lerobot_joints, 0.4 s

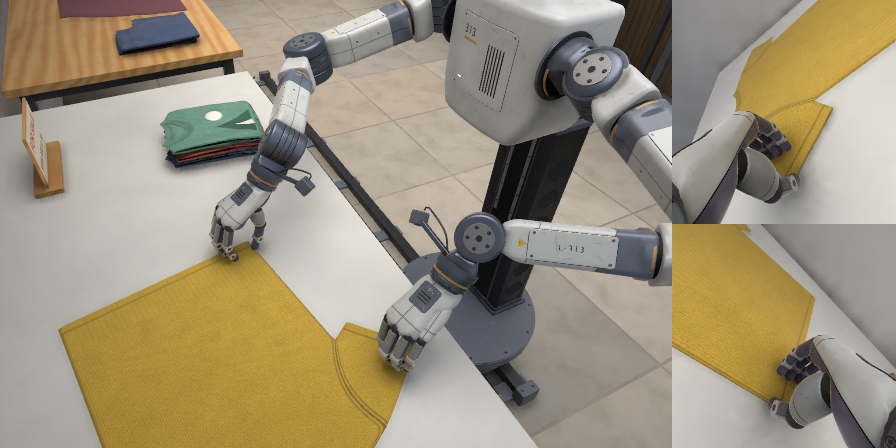R joints 74 11 -85 74 41 -64 59, 669 38 16, 5 1 -100, 98 20 5, 30, tips 15 24 124, 21 70 125, 4 70 126, -12 71 122, -28 73 109. L joints 43 76 -59 121 38 -62 66, 504 357 16, 5 1 -100, -98 -19 -5, 31, tips 15 -24 124, 21 -70 126, 4 -70 125, -12 -71 122, -27 -73 109. Torso joints 615. Base. Camera 795 717 685, -32 -67 -67, -90 43 0
{"right_j1.pos": 74.0, "right_j2.pos": 11.4, "right_j3.pos": -85.1, "right_j4.pos": 73.8, "right_j5.pos": 40.9, "right_j6.pos": -63.7, "right_j7.pos": 59.5, "right_grip.pos": 32, "right_thumb_x.pos": 14.7, "right_thumb_y.pos": 24.4, "right_thumb_z.pos": 123.9, "right_index_x.pos": 20.9, "right_index_y.pos": 69.7, "right_index_z.pos": 125.5, "right_middle_x.pos": 4.1, "right_middle_y.pos": 70.0, "right_middle_z.pos": 125.6, "right_ring_x.pos": -12.4, "right_ring_y.pos": 70.8, "right_ring_z.pos": 121.7, "right_little_x.pos": -27.7, "right_little_y.pos": 72.7, "right_little_z.pos": 109.1, "left_j1.pos": 43.2, "left_j2.pos": 76.1, "left_j3.pos": -59.0, "left_j4.pos": 120.8, "left_j5.pos": 37.5, "left_j6.pos": -61.6, "left_j7.pos": 65.7, "left_grip.pos": 32, "left_thumb_x.pos": 14.8, "left_thumb_y.pos": -24.4, "left_thumb_z.pos": 124.5, "left_index_x.pos": 20.9, "left_index_y.pos": -70.0, "left_index_z.pos": 125.5, "left_middle_x.pos": 4.1, "left_middle_y.pos": -70.3, "left_middle_z.pos": 125.2, "left_ring_x.pos": -12.4, "left_ring_y.pos": -70.5, "left_ring_z.pos": 121.7, "left_little_x.pos": -27.5, "left_little_y.pos": -72.8, "left_little_z.pos": 109.2, "t1.pos": 615.5, "forward.pos": 0.0, "left.pos": 0.0, "turn_left.pos": 0.0}

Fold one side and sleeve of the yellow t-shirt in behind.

{"right_j1.pos": 74.0, "right_j2.pos": 11.3, "right_j3.pos": -85.1, "right_j4.pos": 73.8, "right_j5.pos": 40.9, "right_j6.pos": -63.8, "right_j7.pos": 59.5, "right_grip.pos": 16, "right_thumb_x.pos": 14.7, "right_thumb_y.pos": 31.6, "right_thumb_z.pos": 124.8, "right_index_x.pos": 20.9, "right_index_y.pos": 60.3, "right_index_z.pos": 125.6, "right_middle_x.pos": 4.1, "right_middle_y.pos": 59.9, "right_middle_z.pos": 125.8, "right_ring_x.pos": -12.4, "right_ring_y.pos": 62.1, "right_ring_z.pos": 121.7, "right_little_x.pos": -27.8, "right_little_y.pos": 64.0, "right_little_z.pos": 109.1, "left_j1.pos": 43.2, "left_j2.pos": 76.0, "left_j3.pos": -59.1, "left_j4.pos": 120.6, "left_j5.pos": 37.4, "left_j6.pos": -61.6, "left_j7.pos": 65.7, "left_grip.pos": 18, "left_thumb_x.pos": 14.8, "left_thumb_y.pos": -30.6, "left_thumb_z.pos": 124.6, "left_index_x.pos": 20.9, "left_index_y.pos": -59.9, "left_index_z.pos": 125.7, "left_middle_x.pos": 4.1, "left_middle_y.pos": -61.9, "left_middle_z.pos": 125.3, "left_ring_x.pos": -12.4, "left_ring_y.pos": -61.9, "left_ring_z.pos": 121.7, "left_little_x.pos": -27.6, "left_little_y.pos": -64.1, "left_little_z.pos": 109.2, "t1.pos": 614.9, "forward.pos": 0.0, "left.pos": 0.0, "turn_left.pos": 0.0}
